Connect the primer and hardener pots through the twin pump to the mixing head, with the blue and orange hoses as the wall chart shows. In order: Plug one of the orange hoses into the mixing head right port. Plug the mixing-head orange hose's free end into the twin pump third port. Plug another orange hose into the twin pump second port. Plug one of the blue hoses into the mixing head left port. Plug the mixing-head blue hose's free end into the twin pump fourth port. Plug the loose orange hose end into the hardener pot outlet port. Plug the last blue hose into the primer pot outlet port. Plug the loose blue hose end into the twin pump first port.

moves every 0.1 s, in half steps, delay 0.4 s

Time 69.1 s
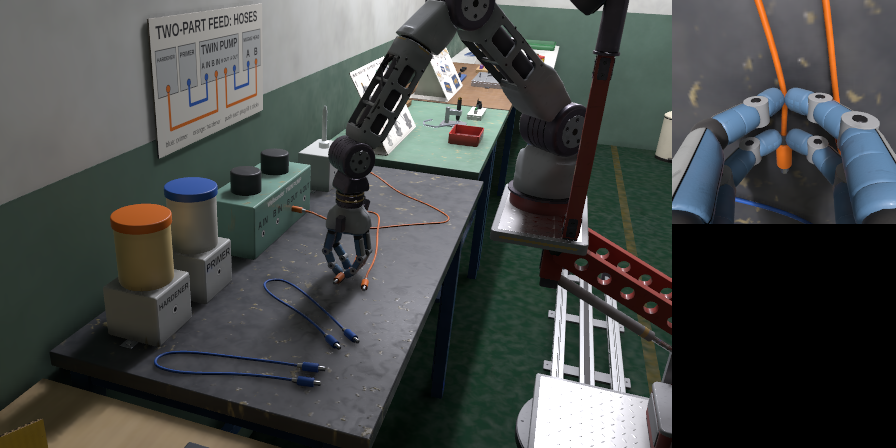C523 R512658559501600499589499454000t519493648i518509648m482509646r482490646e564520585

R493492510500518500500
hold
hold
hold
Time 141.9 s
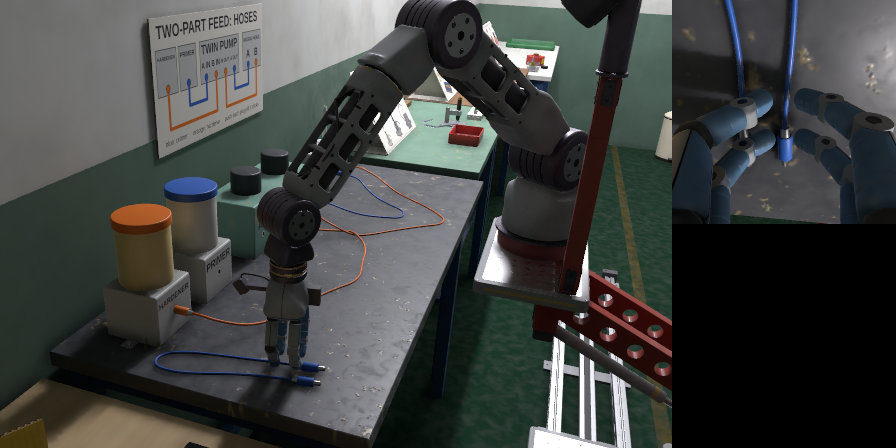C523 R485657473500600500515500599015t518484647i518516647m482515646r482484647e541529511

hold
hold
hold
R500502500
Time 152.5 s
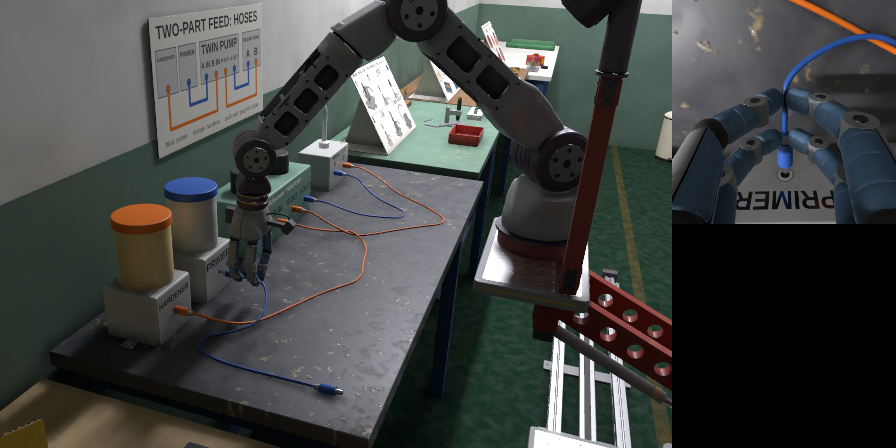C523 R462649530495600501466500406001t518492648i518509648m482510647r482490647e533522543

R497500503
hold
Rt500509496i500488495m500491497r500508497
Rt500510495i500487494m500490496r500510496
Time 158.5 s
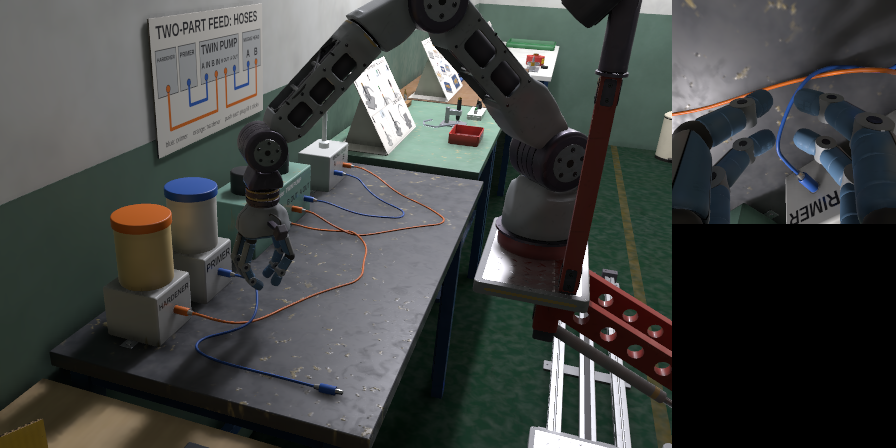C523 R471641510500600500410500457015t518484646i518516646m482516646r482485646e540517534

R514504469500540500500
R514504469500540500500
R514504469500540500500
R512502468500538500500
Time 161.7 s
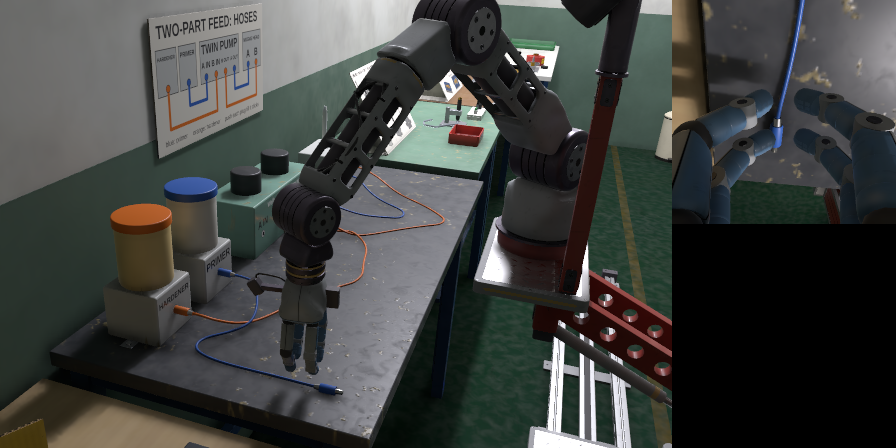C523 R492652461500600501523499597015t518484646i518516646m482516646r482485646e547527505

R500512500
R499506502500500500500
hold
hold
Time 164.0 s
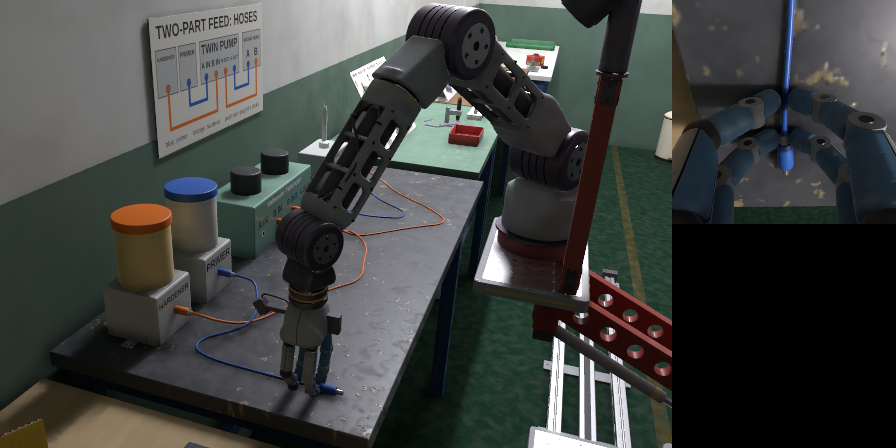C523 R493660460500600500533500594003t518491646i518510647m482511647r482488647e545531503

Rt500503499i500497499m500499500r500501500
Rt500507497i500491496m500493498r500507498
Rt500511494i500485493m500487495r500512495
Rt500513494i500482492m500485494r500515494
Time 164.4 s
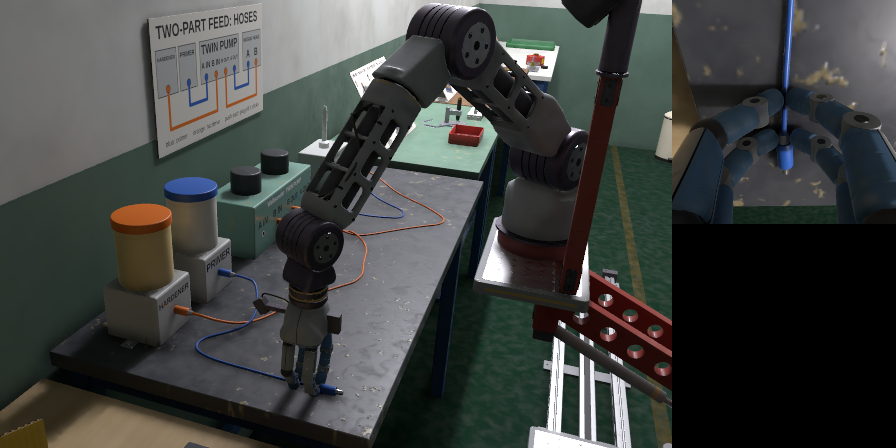C523 R493660460500600500533500594001t518493648i518510648m482512647r482487647e545531503

hold
hold
hold
R502500501
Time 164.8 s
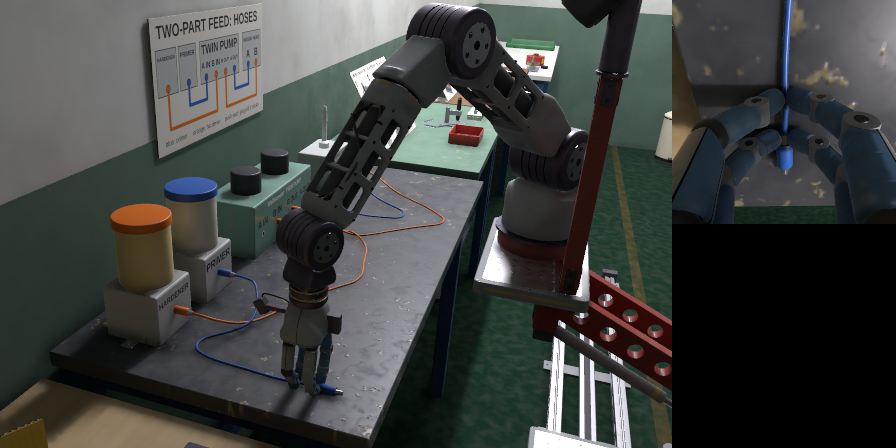C523 R493660460500600501533500594000t518494648i518510648m482510646r482490646e545531503

R502496501
R502492501500498500500t500511495i500484493m500488495r500511496
R504486502500494500500t500508496i500488495m500492497r500507497
R507480503500488500500t500507497i500490496m500494498r500505498
R514474504500478500500
R517470506500472500500
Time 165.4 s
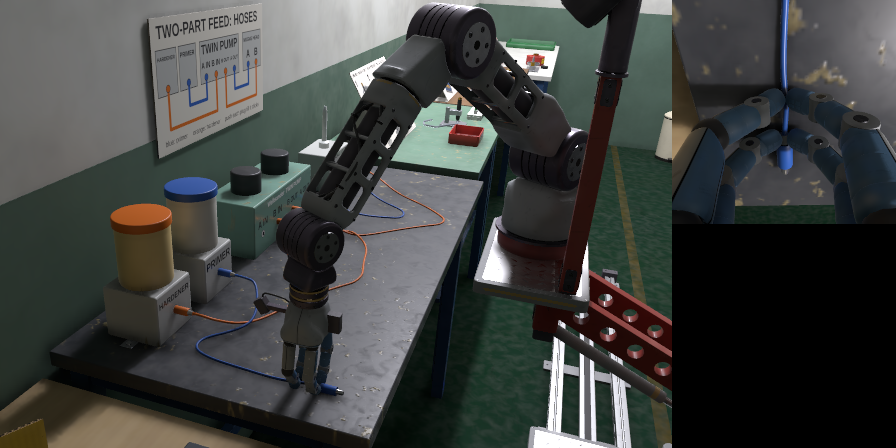C523 R493659460500600501533499594000t518494648i518509648m482510646r482490646e545530503

R522472510500466500500
R524474515500464500500
R528478521501462498500
R527482527501462498500
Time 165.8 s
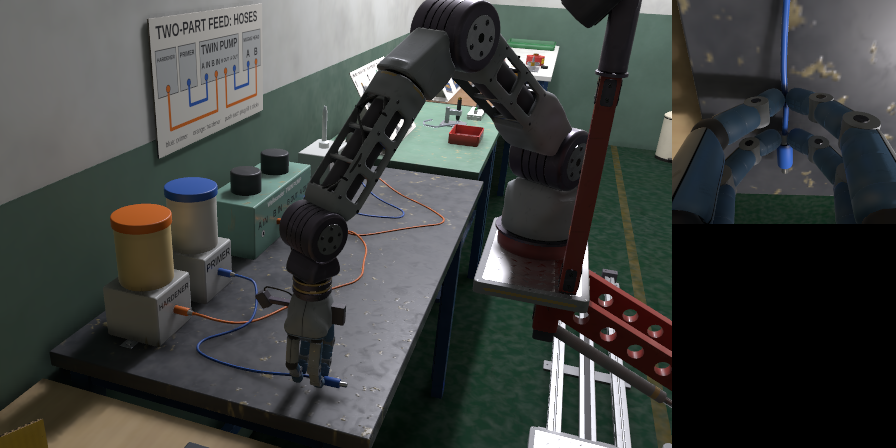C523 R495655461500600501522499598000t518493648i518510648m482510647r482490646e548526505

R528488536500462500500
R530490542500462500500
R531492544500462500500
R531494544501462498500
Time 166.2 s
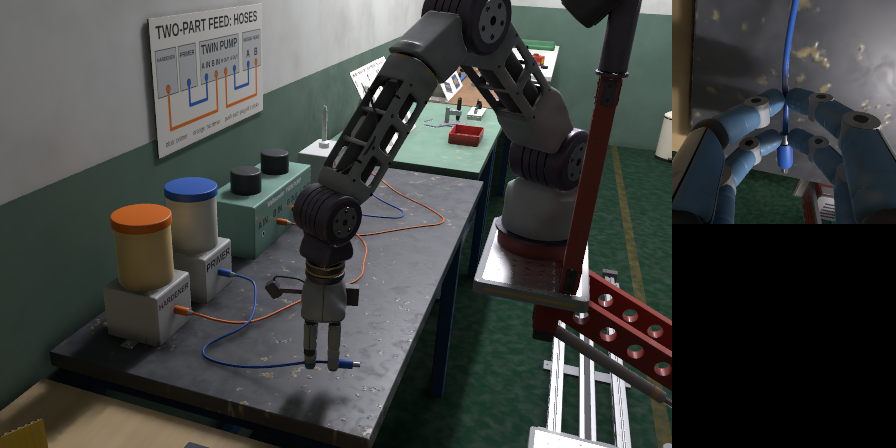C523 R501650464500600501497499600000t518493648i518510648m482510647r482490646e552520508

R530494546500464500500
R530496546500464500500
R529494548500462500500
R527496553501462498500
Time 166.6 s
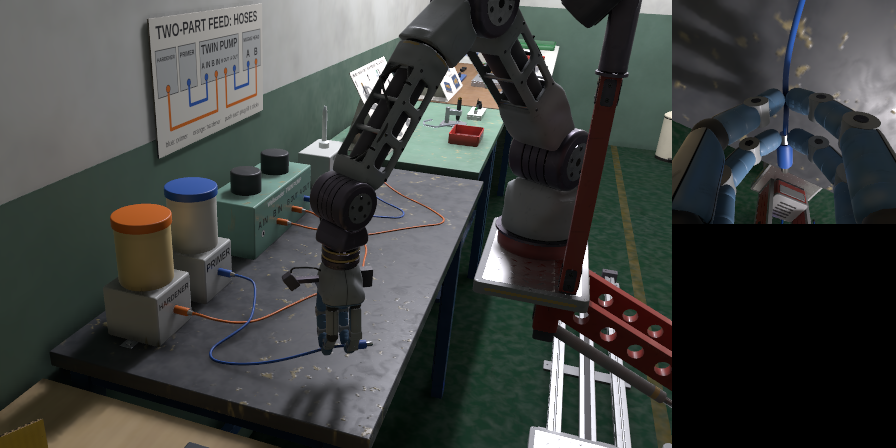C523 R507648473500600500470500595000t518493648i518510648m482510647r482490646e556514513

R528496561501462498500
R525496566500462500500
R524496570500462500500
R520496573500464500500
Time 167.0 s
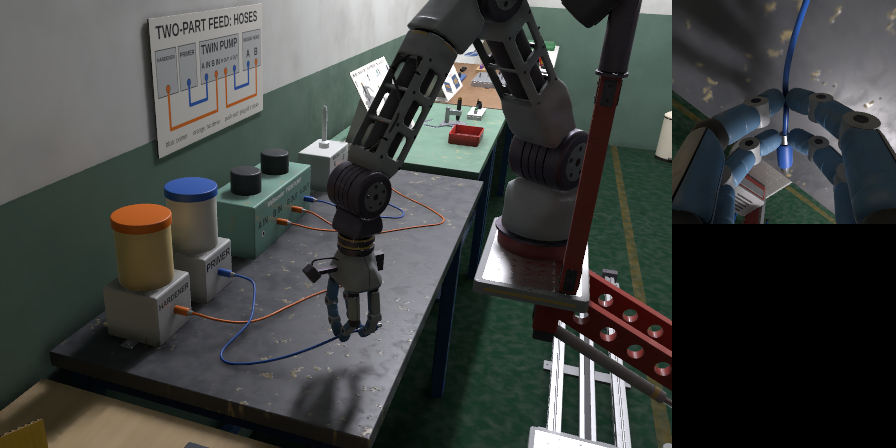C523 R513647484500600500443500582000t518493648i518510648m482510647r482490646e559509518

R519494574500464500500
R520494573503464499500
R518496563503466499500
R516498553500472500500
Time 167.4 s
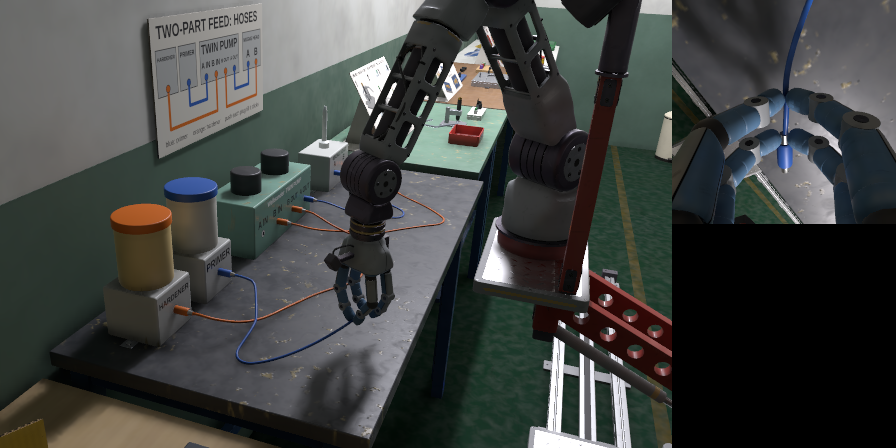C523 R518646498500600500423500564000t518493648i518510648m482510647r482490646e561504526

R511498540500480500500
R506498525500488500500
R501500512
R502498505502498501500
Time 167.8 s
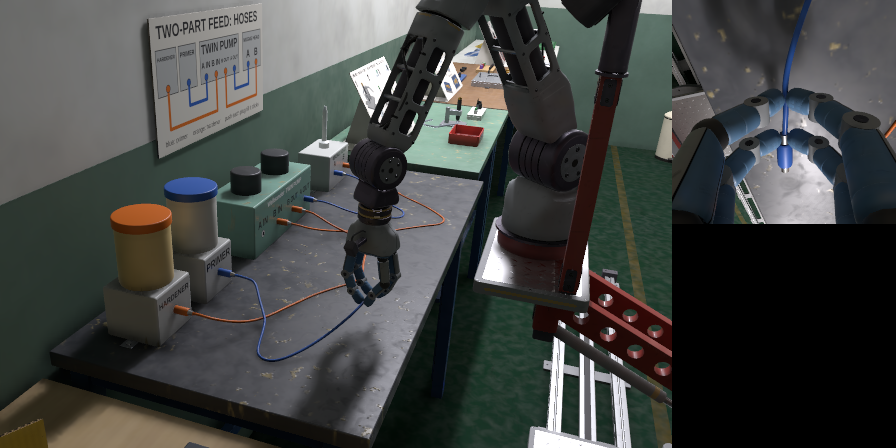C523 R521645510500600500411500546000t518493648i518509648m482510647r482490646e563500533

R500500500
hold
hold
hold
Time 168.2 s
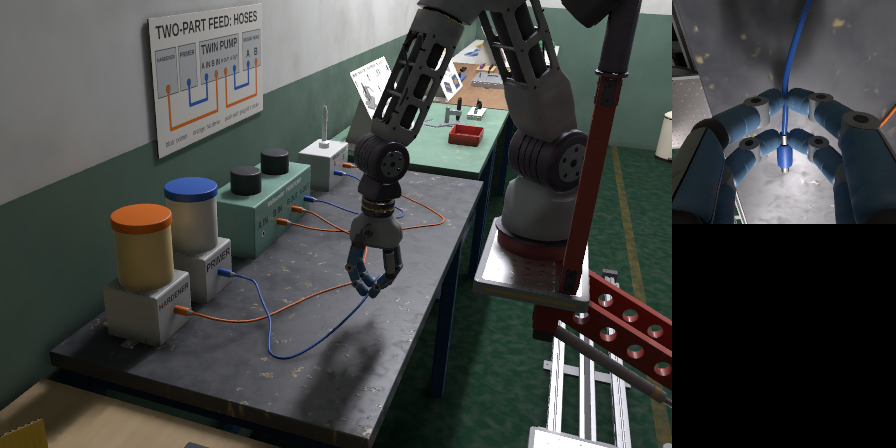C523 R522645515500600500408500539000t518493648i518509648m482510647r482490646e564500535

R501500507498496499500
R501500518498490499500
R499498532500482500500
R496498544502474501500
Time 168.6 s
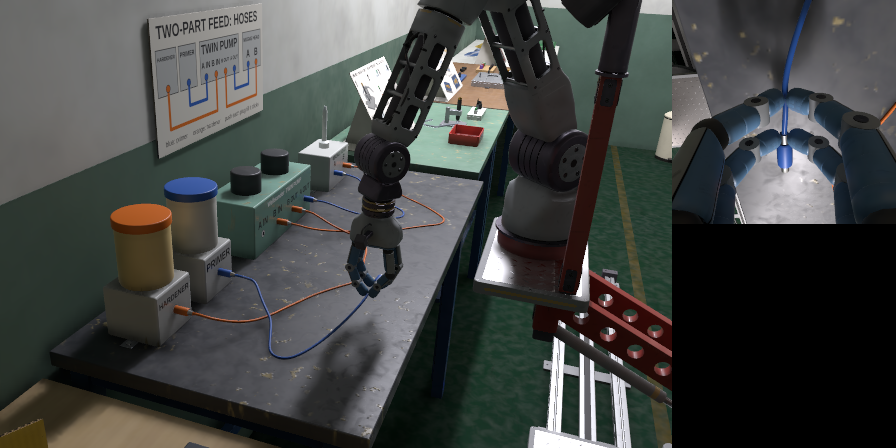C523 R522645515499600501408499539000t518493648i518509648m482510647r482490646e564500535

R495498559502468501500
R496498568503464499500
R496498573503460499500
R495498570503460499500
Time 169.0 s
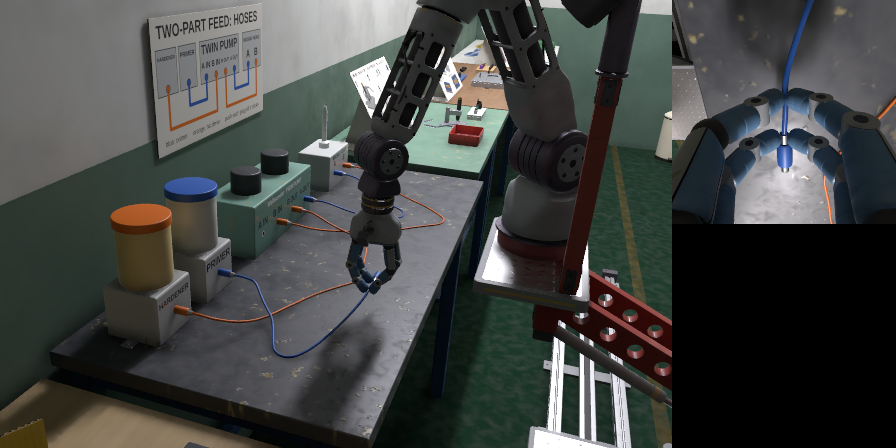C523 R522645522499600500403499525000t518493648i518509648m482510647r482490646e564499538

R493498569500460500500
R492498567502460501500
R488500562502460501500
R481502557503460499500i500489496m500493497r500507498
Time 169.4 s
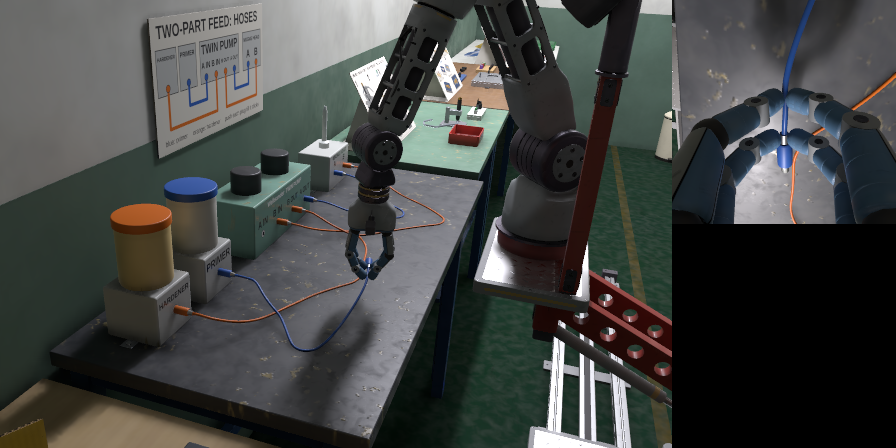C523 R521644537500600501400500498000t518493648i518509648m482510647r482490646e563498545

R474504554503460499500i500490496r500506498
R472504549502460501500
R469504545502462501500
R467504544502462501500
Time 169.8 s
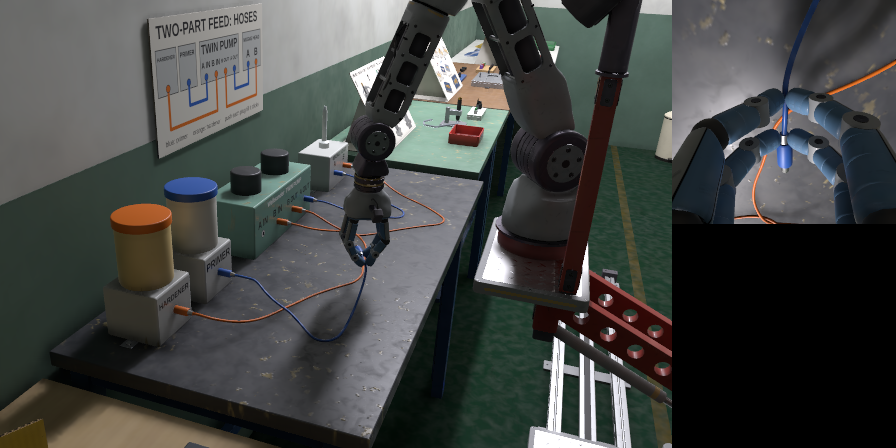C523 R518644548499600501404500473000t518493648i518509648m482510647r482490646e562498552

R469504545502460501500
R467502544502460501500
R465504544502460501500
R462506542502462501500
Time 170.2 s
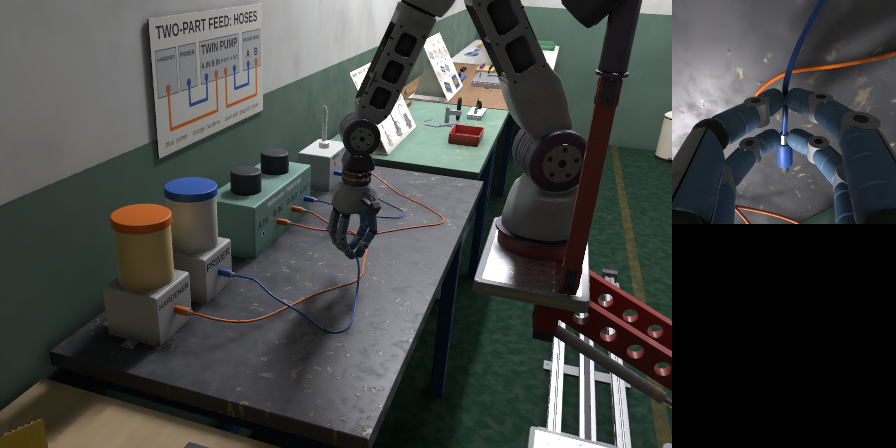C523 R512645557499600502415500448000t519493648i518509648m482510647r482490647e558500557

R457508538501464503500
R451508531501466503500
R447508527501466503500
R444510523502468501500
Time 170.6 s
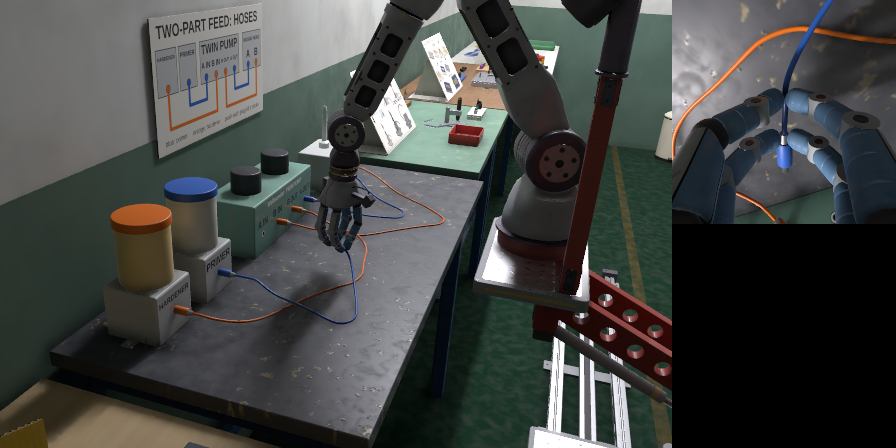C523 R504646567497600502435500424000t519493648i518509648m482510647r482490647e554502562

R445510521502470501500
R450508519501474503500
R454504519501482503500
R460504515501488503500
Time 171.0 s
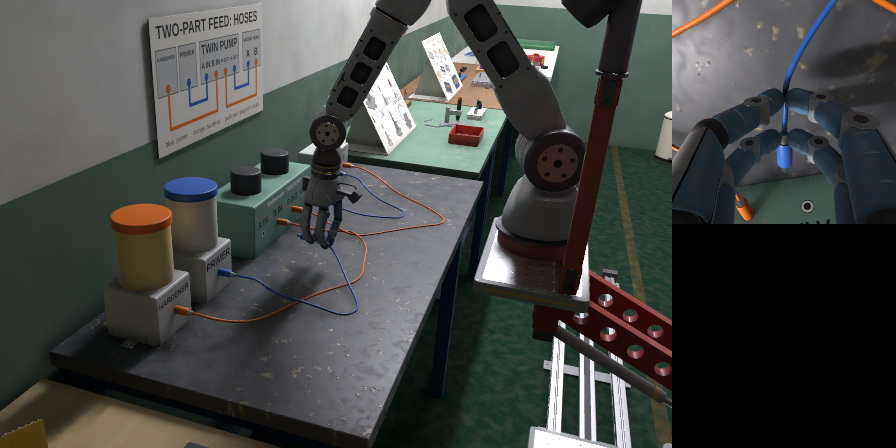C523 R494648572496600502452500412000t519493648i518509648m482510647r482490647e548506566

R468502512
R476500509
R484500506500500500500
R489500504
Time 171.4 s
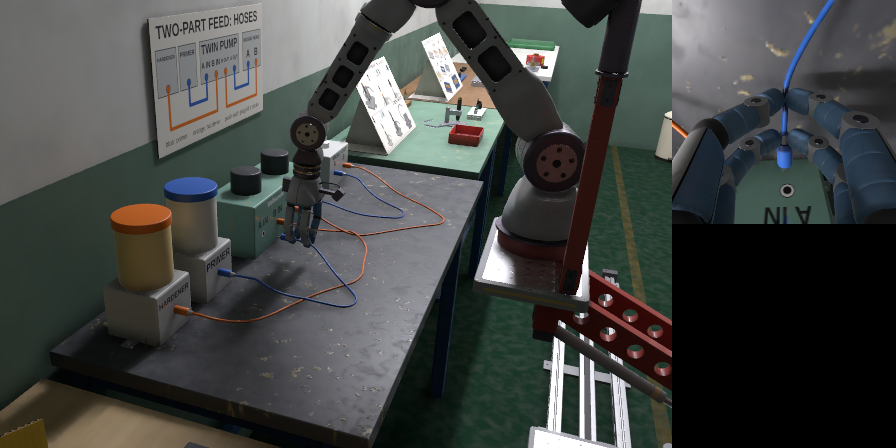C523 R484649576494600502466500406000t519493648i518509648m482510647r482490647e544511568

hold
hold
hold
R497498501
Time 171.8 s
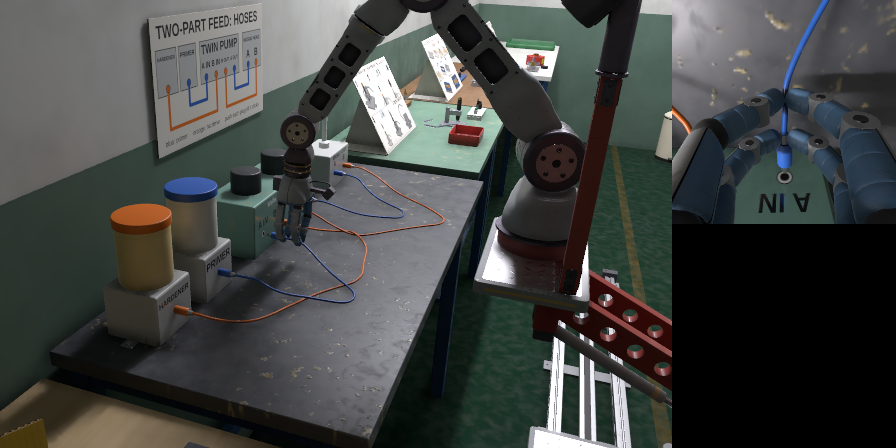C523 R481649577494600502466500406000t519493648i518509648m482510647r482490647e542512568

R495498502
R492498503
R492500503
R492500503
R492500503
R494500504
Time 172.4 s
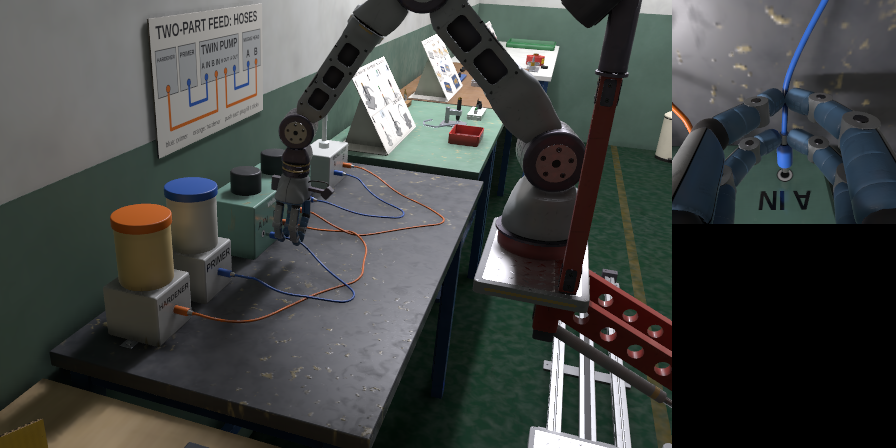C523 R480649578494600502466500406000t519493648i518509648m482510647r482490647e541512569

R495500502
hold
hold
Rt500508496i500489495m500492497r500507497
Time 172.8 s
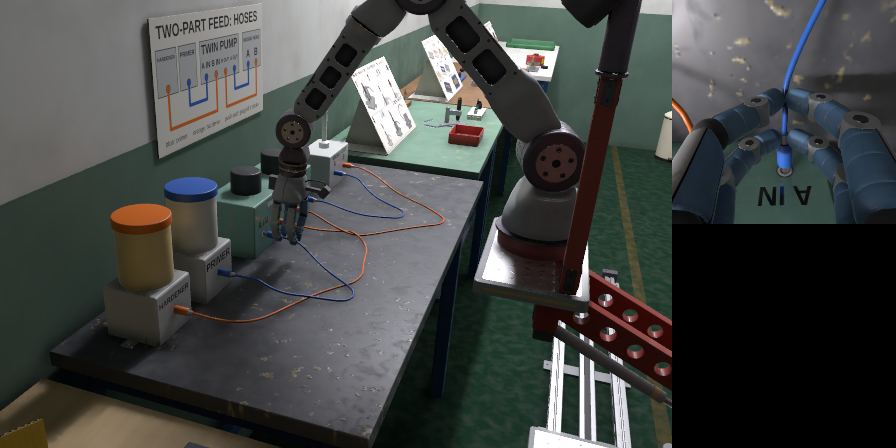C523 R478649578495600502466500406000t519493648i518509648m482510647r482490647e541513569

Rt500509496i500487495m500491496r500509496
Rt500511495i500485494m500489495r500511495
R497500501t500512495i500484493m500488495r500512495
R497500503t500513494i500483492m500486494r500513494
R494500504
R492498503m500487494
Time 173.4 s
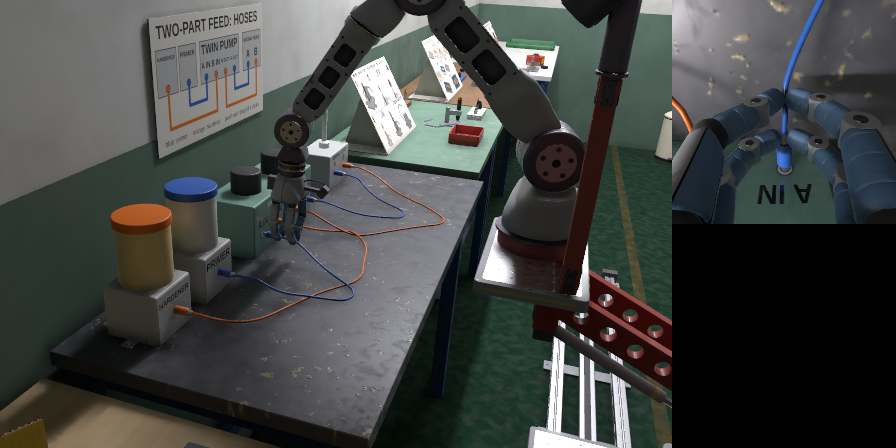C523 R478649578495600502466500406000t519493648i518509648m482509646r482490646e541513569

R489500504
R489500504
R488500503
R487498505
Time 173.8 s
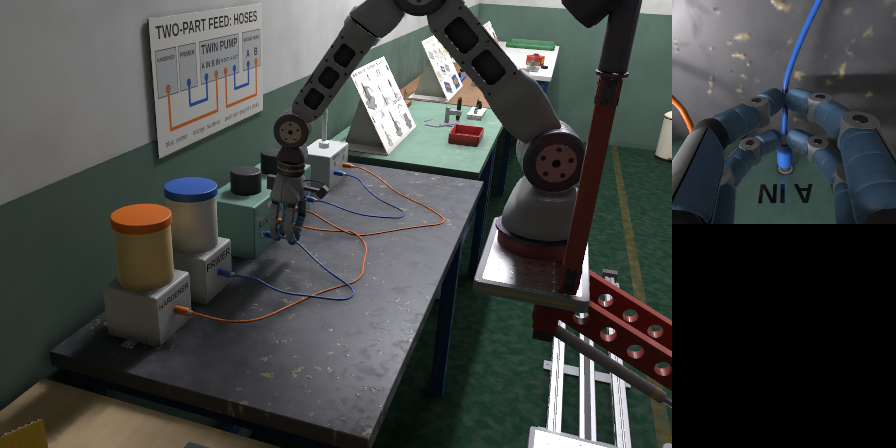C523 R477649579495600502466500406000t519494648i518509648m482509646r482490646e540514569

R485498504
R485498504
R489500504
hold
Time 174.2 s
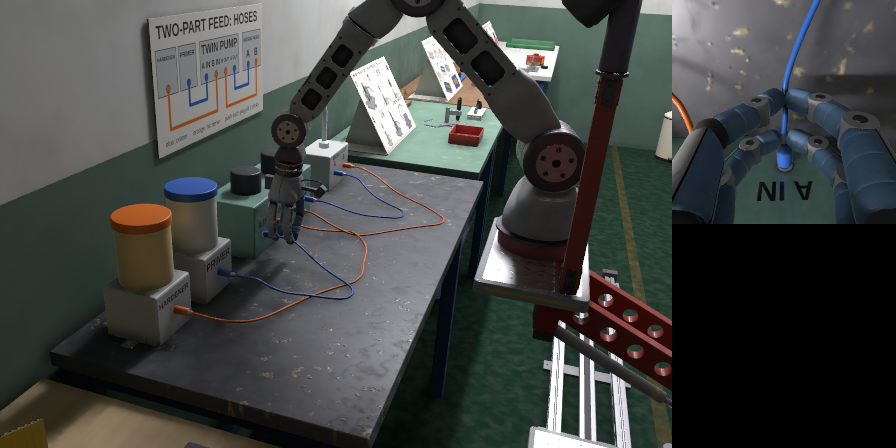C523 R476649579495600501466500406000t519494648i518509648m482509646r482490646e540514569

R492500503
hold
hold
R495500502
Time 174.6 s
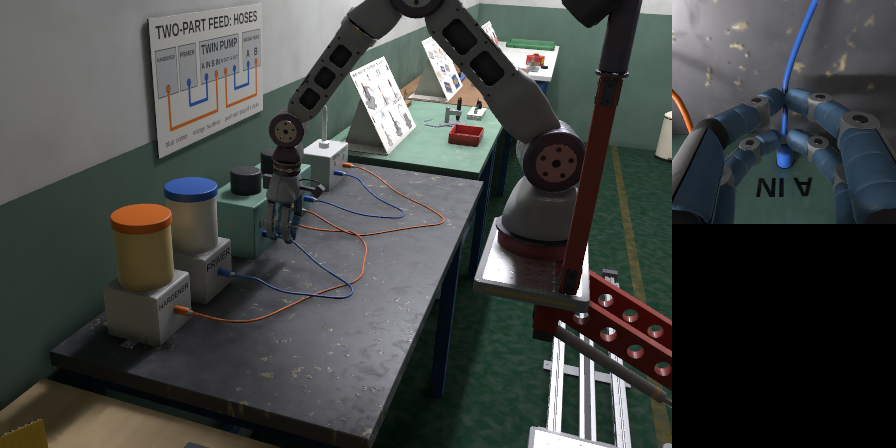C523 R476649579495600501466500406000t519494648i518509648m482509646r482490646e539515569

R497500501
R500500500
R503500499
hold
Rt500511495i500485494m500489496r500511496
Rt500508496i500489495m500493497r500506497
Rt500507497i500490496m500494498r500505498
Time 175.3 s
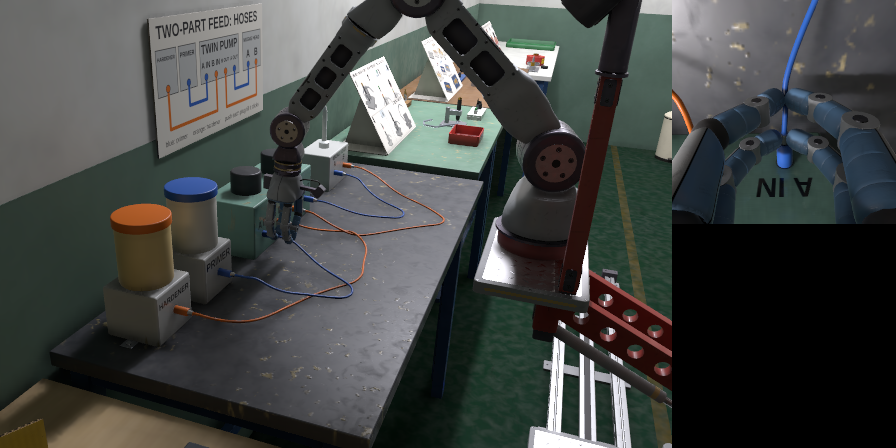C523 R476649579494600502466500406000t519494648i518509648m482509646r482490646e540514569

Ri500491496m500494498
Rt500503498i500494498m500497499r500503499
Rt500496499i500502499m500502500r500498500
Rt500492499i500506499m500506500r500495500
Rt500491499i500508499m500506500r500495500
Ri500508500m500505500r500495501
Rt500498500i500503500r500498500
Rm500501500r500499500
hold
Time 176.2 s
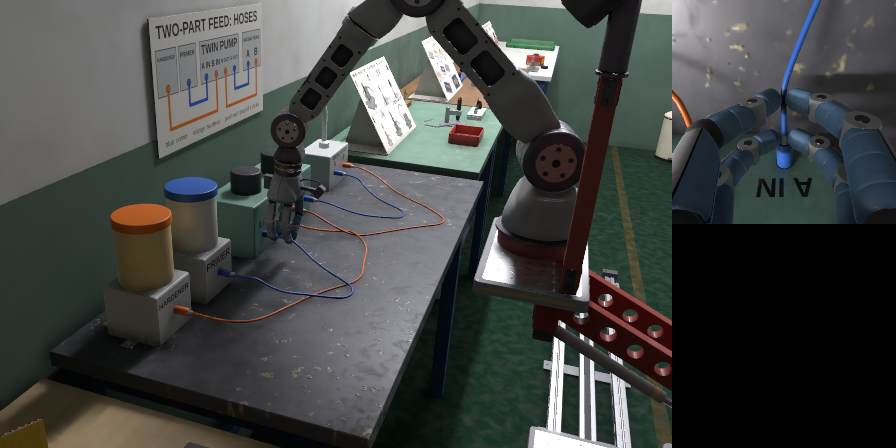C523 R476649579494600502466500406011t519486647i518513647m482514647r482486646e540514569

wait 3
R502496501t500496500i500503500m500503500r500497500
R502490501499500497500t500493500i500507500m500507500r500493500
R503480499t500490500i500510500m500510500r500490500
R505472498499500497500t500491500i500510500m500510500r500490500
R516460494499500497500
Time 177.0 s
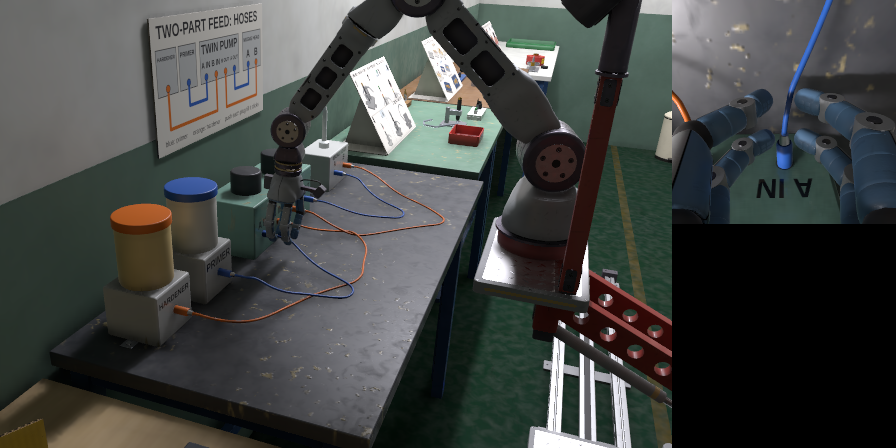C523 R476649579494600502466500406016t519484647i518516647m482516647r482484646e540514569

R524454491498500495500i500503500
R537444486498500495500m500501500
R550444481498500495500
R564444474
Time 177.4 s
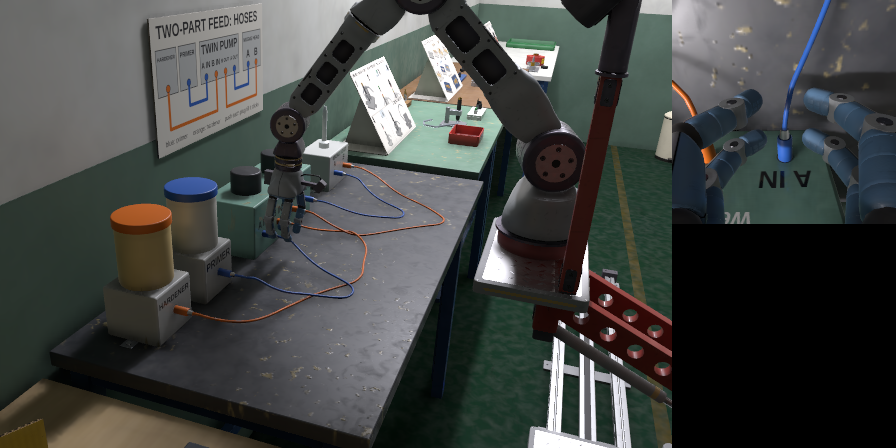C523 R478644579496600501466500406038t519473647i518527647m482527647r482473647e543511569

R575452470
R582456469
R584462469
R578466471
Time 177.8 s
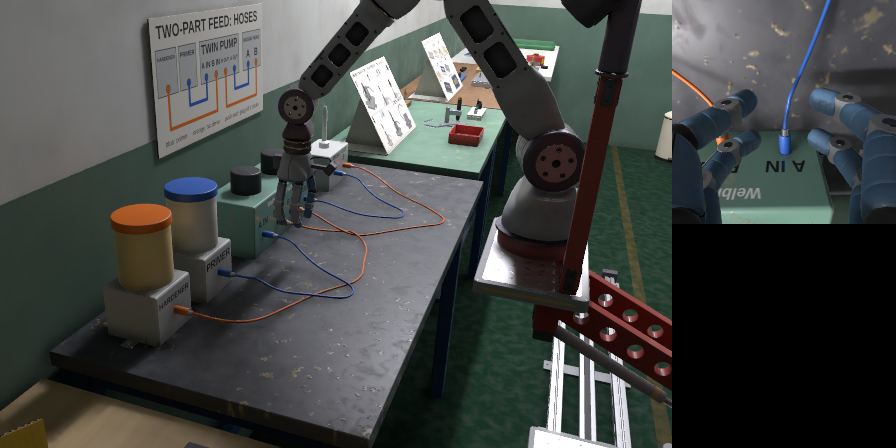C523 R486634576499600500466500406040t519472647i518528647m482528647r482472647e554502566

R566472475
R548480482
R531486490
R515494496
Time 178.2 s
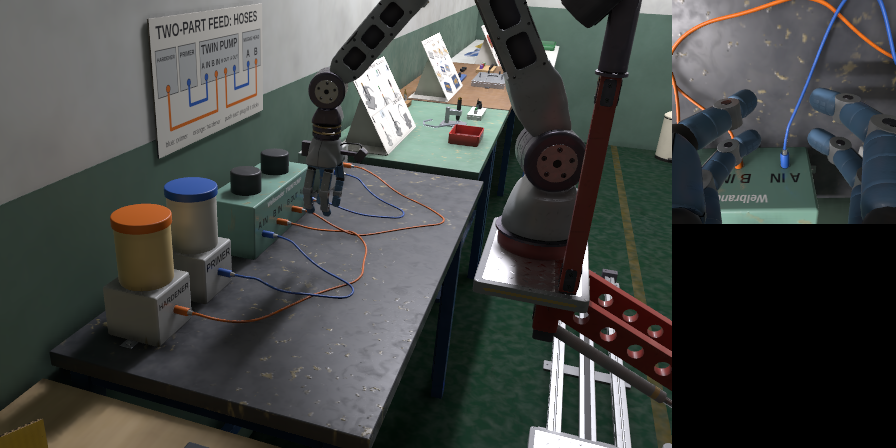C523 R502625569499600500466500406040t519472647i518528647m482528647r482472647e571493563

R505498498
hold
hold
hold
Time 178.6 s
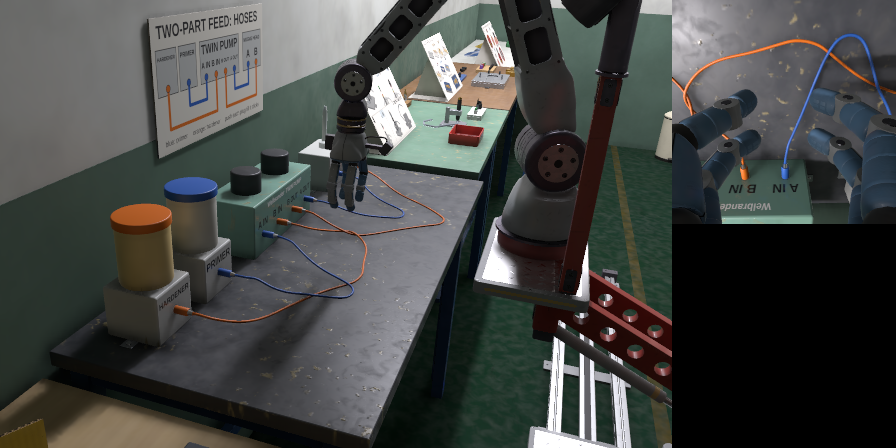C523 R511621566499600500466500406040t519472647i518528647m482528647r482472647e578491561

hold
hold
hold
hold
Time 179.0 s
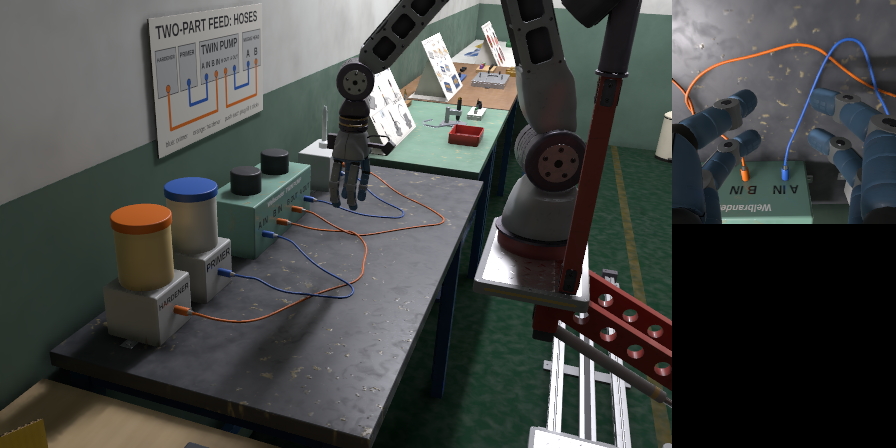C523 R512621566499600500466500406040t519472647i518528647m482528647r482472647e578491561

hold
hold
hold
hold
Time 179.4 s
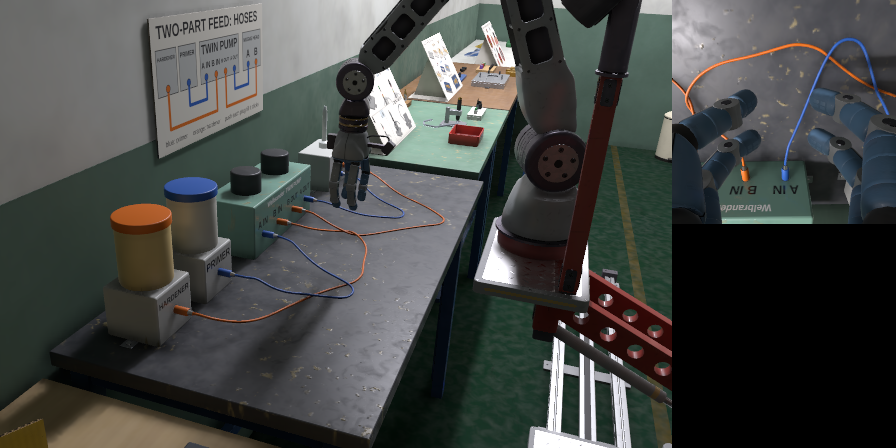C523 R512621566499600500466500406040t519472647i518528647m482528647r482472647e578491561

done
